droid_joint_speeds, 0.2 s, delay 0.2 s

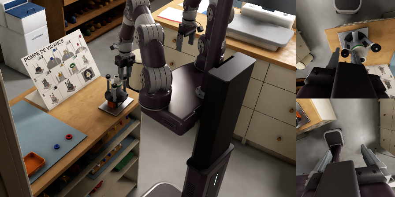R joints 28 -5 26 127 0 33 -28, 278 -307 310, 0 0 -100, 0 -100 0, 94. L joints -29 39 23 88 0 30 -161, 430 -16 177, 0 0 -100, 17 99 0, 38. Torso joints 885. Base. Camera -576 998 1159, 50 -61 -62, -74 -67 6

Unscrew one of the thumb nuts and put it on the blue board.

[0.00, 0.01, 0.00, -0.01, 0.00, 0.00, 0.01, 0.00, 0.00, 0.02, -0.01, -0.02, -0.01, 0.02, -0.02, 1.00, 0.000, 0.000, 0.000, 0.00]
